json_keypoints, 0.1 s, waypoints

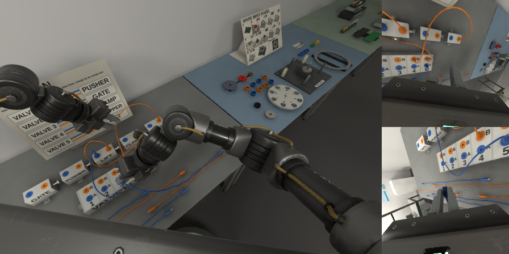R 285 253 205, -29 61 -73, 58 -50 -65, 11. L 471 344 246, 42 -28 -86, 58 -65 49, 22. Base. Camera 123 11 752, 59 8 -81, 14 -99 0
{"right": {"points": [319.8, 179.9, 292.8, 275.5, 261.1, 214.7, 293.6, 245.4, 194.4]}, "left": {"points": [420.3, 377.9, 349.7, 482.7, 330.2, 256.6, 458.3, 357.9, 235.7]}, "base": [0.0, 0.0, 0.000]}

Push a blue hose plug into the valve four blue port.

{"right": {"points": [336.6, 188.3, 305.8, 314.9, 274.3, 224.3, 313.0, 258.9, 211.1]}, "left": {"points": [420.6, 378.8, 350.1, 482.9, 330.9, 256.9, 458.2, 358.4, 236.0]}, "base": [0.0, 0.0, -0.001]}
